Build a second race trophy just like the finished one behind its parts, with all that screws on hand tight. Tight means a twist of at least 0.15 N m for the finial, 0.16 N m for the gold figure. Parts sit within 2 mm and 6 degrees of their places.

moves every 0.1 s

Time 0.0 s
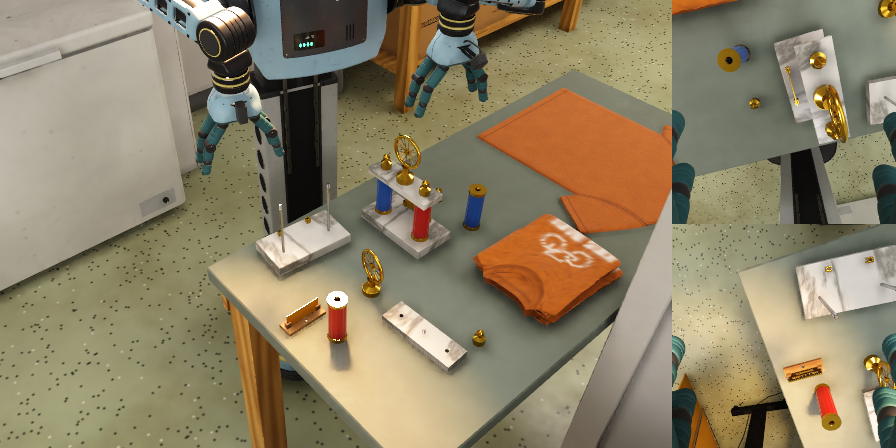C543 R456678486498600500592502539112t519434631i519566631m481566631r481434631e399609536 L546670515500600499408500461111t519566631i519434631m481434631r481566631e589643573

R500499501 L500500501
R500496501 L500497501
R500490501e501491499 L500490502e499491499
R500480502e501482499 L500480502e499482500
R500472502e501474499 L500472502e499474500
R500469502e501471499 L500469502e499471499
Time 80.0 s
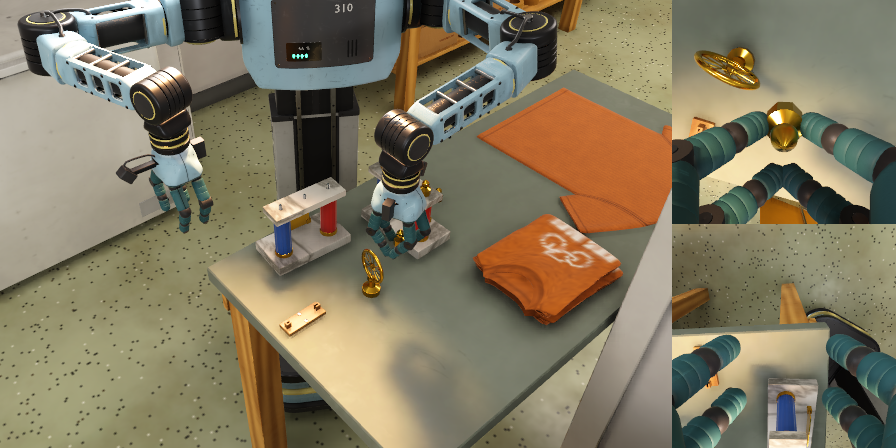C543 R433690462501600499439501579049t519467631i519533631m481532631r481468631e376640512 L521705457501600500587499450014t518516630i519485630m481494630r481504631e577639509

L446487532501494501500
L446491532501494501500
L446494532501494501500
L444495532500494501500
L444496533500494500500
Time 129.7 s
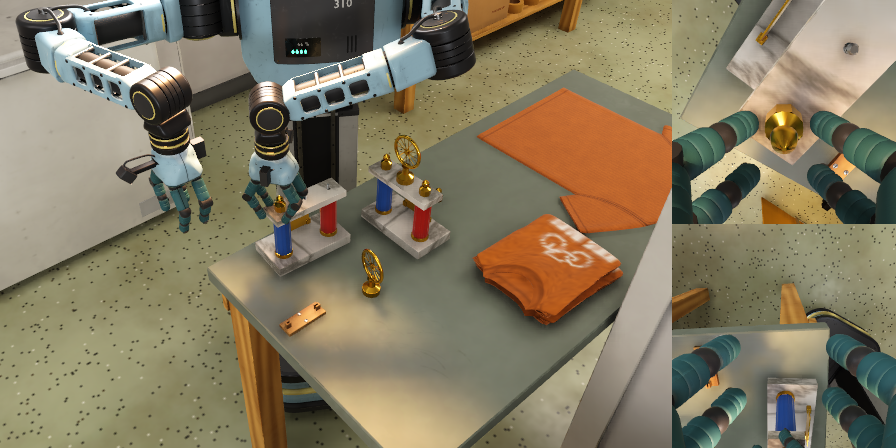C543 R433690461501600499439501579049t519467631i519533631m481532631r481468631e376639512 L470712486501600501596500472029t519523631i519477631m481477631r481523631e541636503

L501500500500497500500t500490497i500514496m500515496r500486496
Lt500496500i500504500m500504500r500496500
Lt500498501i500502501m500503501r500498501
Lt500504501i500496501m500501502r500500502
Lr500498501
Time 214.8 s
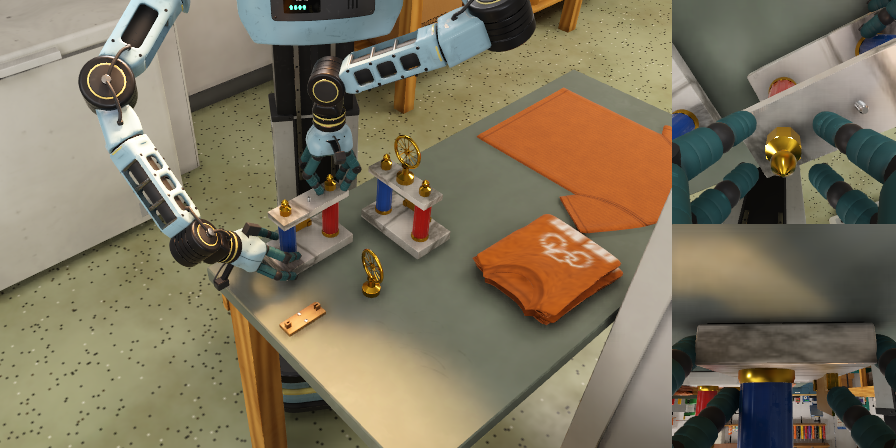C543 R468743488561562549437501578090t519448630i519555631m481531631r481466632e399657504 L493711506500600499405500467032t519524631i519476631m481476631r481524631e563623504

Rt500516501i500474501m500498500r500504500 L501499501500430500500
Rt500512501i500479501m500512501r500497500 L502499502500429500500
Rt500509501i500482502m500517502r500493500 L501500502500429500500
Rt500507501i500485502m500515501r500492500 L501500502500429500500e504509502
Rt500506501i500488502m500512500r500492500 L501500501500429500500
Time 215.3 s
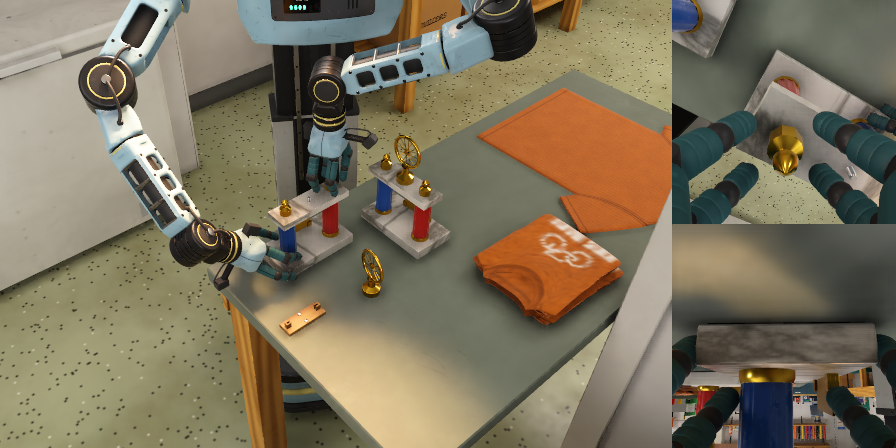C543 R468743488561562549437501578091t519448631i519555630m481537632r481461632e399657504 L493711506501600500475500403032t519524631i519476631m481476631r481524631e565628505

Rt500505501i500489502m500508500r500493500 L501500501500429500500
Rt500506501r500496500 L501500501500429500500
Rt500509501i500483502m500498500r500503500 L500500500500431500500
Rt500515501i500475501m500487500r500513500 L498500497500442500500
Rt500523500i500463498m500475497r500525497 L496501493500457500500t500498501i500501501m500502500r500499500e497507500
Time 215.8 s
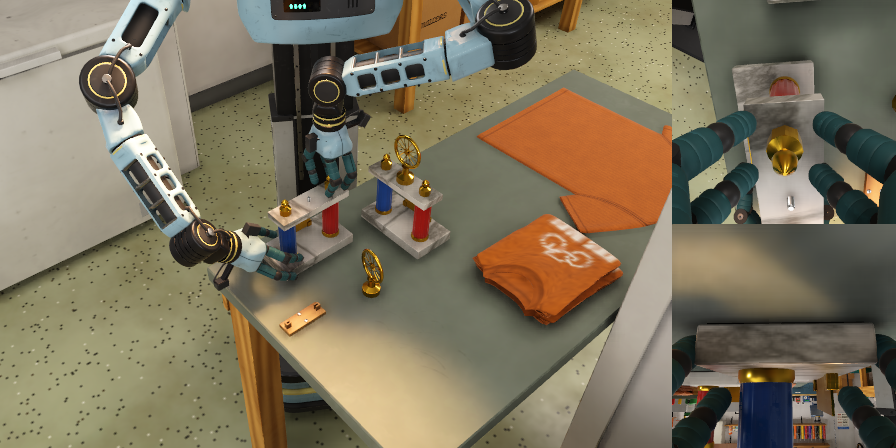C543 R468743488561562549437501578091t519448631i519555631m481541632r481460632e400657504 L494711505500600501564500424032t519524631i519476631m481476631r481524631e567633506

Rt500524500i500462498m500476497r500523497 L495502491500472500500t500496499i500506499m500508498r500492498
Rt500519500i500470500m500492499r500508499 L494502490500482500500t500499500i500501500m500501500r500499500
Rt500513501i500476501m500509501r500499500 L495501492
Rt500510501i500481502m500517502r500495500 L497500496
Rt500508501i500484502m500517501r500492500
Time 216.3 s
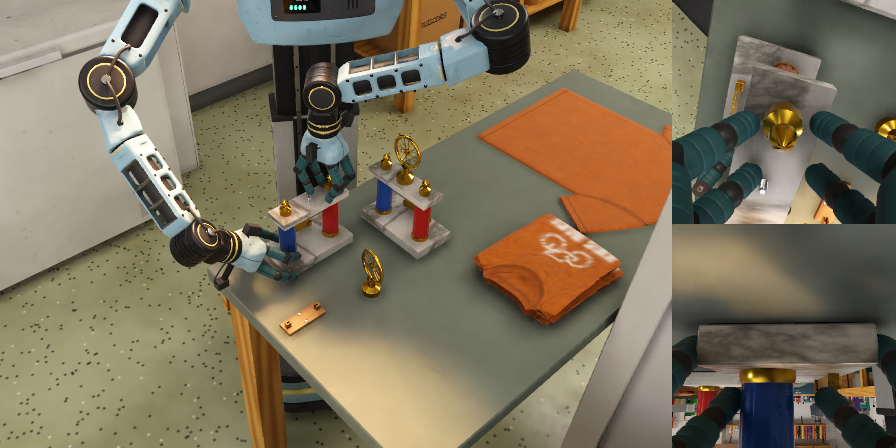C543 R468743488561562549437501578090t519449631i519555630m481531632r481465632e399657504 L492712502501600501583500444028t519523631i519478631m481478631r481522631e564634505

Rt500506501i500487502m500513500r500492500
Rt500505501i500489502m500510500r500493500
Ri500490502m500507500r500494500
Rt500506501i500487502m500502500r500498500 L501499502500499500500t500499500i500502500m500504499r500496499
Rt500511501i500480502m500493500r500507500 L502499502500497500500t500492498i500512497m500514496r500486496
